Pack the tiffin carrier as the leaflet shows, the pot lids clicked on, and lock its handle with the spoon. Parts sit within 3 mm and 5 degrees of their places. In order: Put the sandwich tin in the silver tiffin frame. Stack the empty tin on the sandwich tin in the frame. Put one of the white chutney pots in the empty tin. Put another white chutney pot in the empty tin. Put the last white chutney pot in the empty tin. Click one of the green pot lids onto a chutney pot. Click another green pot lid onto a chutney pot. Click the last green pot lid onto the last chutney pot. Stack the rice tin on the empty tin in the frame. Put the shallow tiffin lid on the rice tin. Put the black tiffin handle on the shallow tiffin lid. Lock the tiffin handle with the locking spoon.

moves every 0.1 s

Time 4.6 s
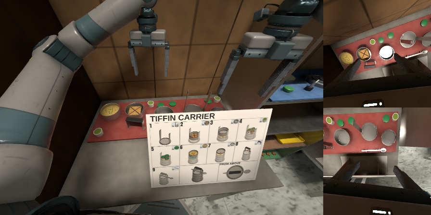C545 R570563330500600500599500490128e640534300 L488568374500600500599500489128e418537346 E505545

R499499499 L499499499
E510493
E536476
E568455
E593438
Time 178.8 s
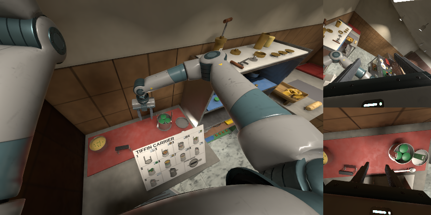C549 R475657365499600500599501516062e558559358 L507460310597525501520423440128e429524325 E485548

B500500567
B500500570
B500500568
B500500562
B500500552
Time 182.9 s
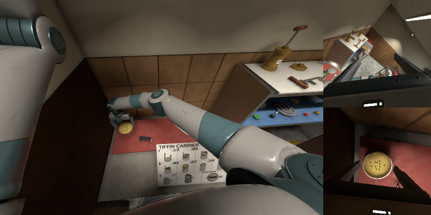C549 R430693369500600501600500507128e502591337 L507460310597525501520423440128e428524324 E485548

R501513498
R501511499
R502508498
hold
R502501499
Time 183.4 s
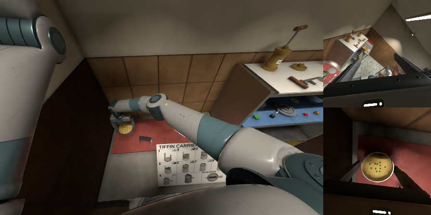C549 R430698369500600501600500507128e500594335 L507460310597525501520423440128e428524324 E485548

hold
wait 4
R502498499
R503498499
hold
hold
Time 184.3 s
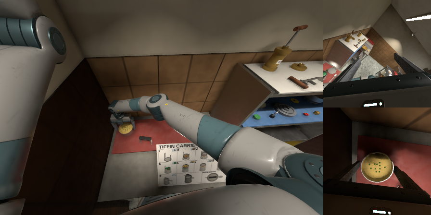C549 R430698369500600501600500507128e501594335 L507460310597525501520423440128e428524324 E485548

hold
hold
R501498498500500500476
hold
hold
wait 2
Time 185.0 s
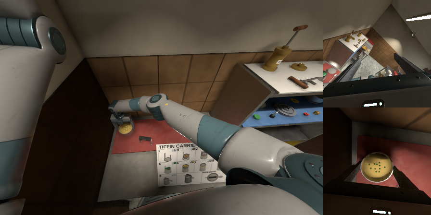C549 R430698369500600501600500507114e501594335 L507460310597525501520423440128e428524324 E485548

hold
R502489498500501500500
R503479498500503500500
R505466499500505500500
R507458498500506500500
R509456498500510500500
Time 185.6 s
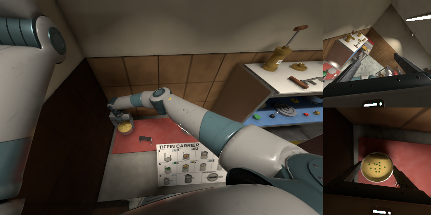C549 R431689369500600501600500502114e505588340 L507460310597525501520423440128e428524324 E485548

R510459497500513500500
R512463497499517500500
R514465497499519500500
R516466496500520500500
R519467496500520500500
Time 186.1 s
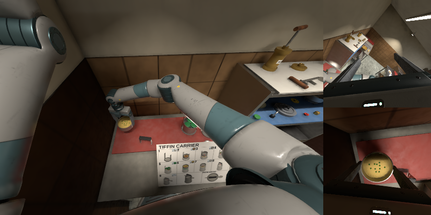C549 R435674368500600501598500479114e514577348 L507460310597525501520423440128e428524324 E485548

R522469495500520500500e523475515
R524470496499520500500
R528471496500520500500
R531472496499521500500
R534474495500521500500
